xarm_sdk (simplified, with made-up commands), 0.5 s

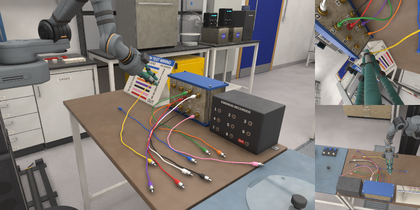R 572 -213 181, 75 17 -64, -63 -13 -76, 16. Base. Camera 2 -1072 473, 53 77 -37, 82 -57 0
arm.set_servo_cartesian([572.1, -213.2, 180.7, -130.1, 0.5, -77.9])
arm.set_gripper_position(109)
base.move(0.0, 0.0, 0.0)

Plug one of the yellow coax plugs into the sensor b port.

arm.set_servo_cartesian([633.1, -272.1, 153.8, -130.1, -0.3, -90.0])
arm.set_gripper_position(3)
base.move(0.0, -0.1, 0.0)
